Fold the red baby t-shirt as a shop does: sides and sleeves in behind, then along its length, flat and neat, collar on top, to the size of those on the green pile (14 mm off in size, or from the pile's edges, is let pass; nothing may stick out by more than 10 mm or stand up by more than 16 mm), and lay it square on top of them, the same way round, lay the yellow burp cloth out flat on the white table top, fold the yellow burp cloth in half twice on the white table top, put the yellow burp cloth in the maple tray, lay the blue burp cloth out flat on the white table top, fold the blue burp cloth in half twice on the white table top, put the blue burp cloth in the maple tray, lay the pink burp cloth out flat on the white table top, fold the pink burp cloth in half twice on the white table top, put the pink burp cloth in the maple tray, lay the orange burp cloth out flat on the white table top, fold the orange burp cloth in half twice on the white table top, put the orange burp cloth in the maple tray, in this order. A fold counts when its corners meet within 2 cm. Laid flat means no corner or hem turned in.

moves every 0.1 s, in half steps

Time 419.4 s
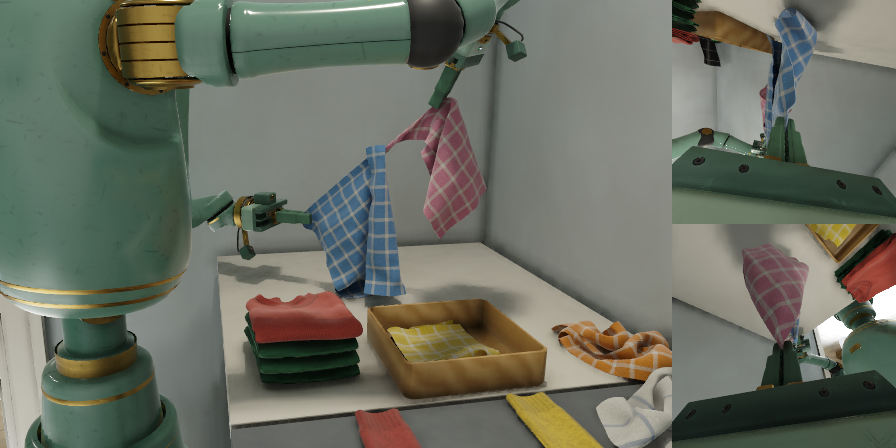C513 R542510518463589529453509412002e526484443 L488567546591498459541500591002e369566546

hold
L492508504
hold
hold
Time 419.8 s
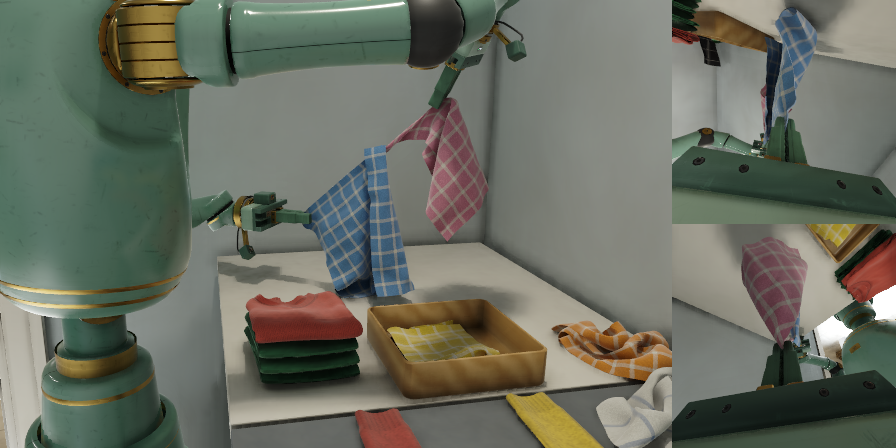C513 R543510518463589529453509412002e526484443 L488567546591498459541500591002e369566546

hold
hold
hold
hold
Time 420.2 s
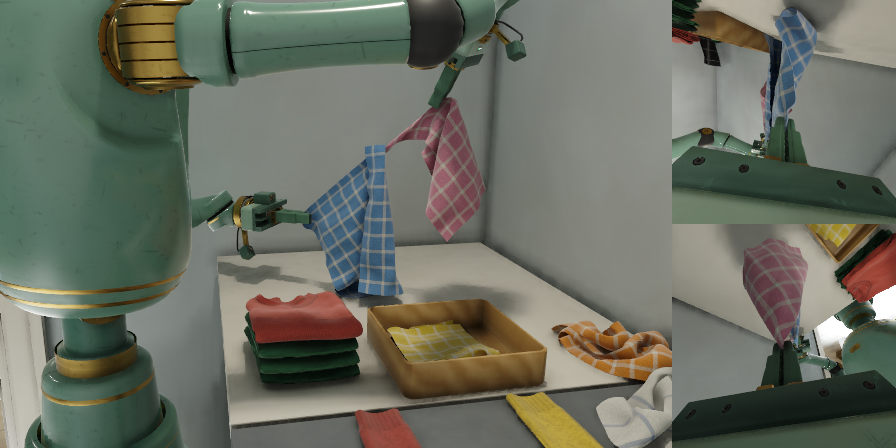C513 R543510518463589529453509412002e526484443 L488567546591498459541500591002e369566546

hold
hold
hold
hold
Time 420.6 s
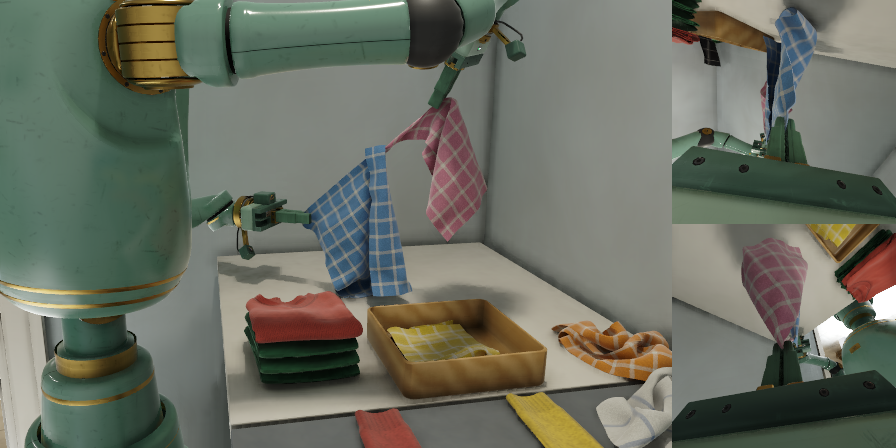C513 R543510518463589529453509412002e526484443 L488567546591498459541500591002e369566546

hold
hold
hold
hold
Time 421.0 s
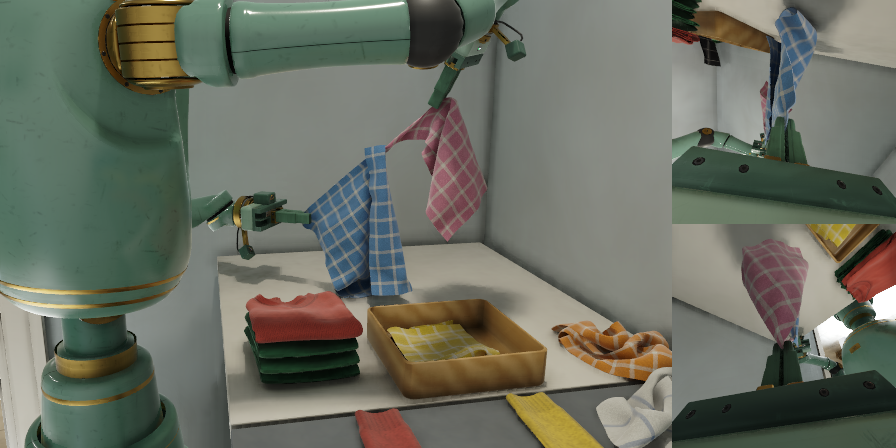C513 R542510518463589529453509412002e526484443 L488567546591498459541500591002e369566546

hold
hold
hold
hold
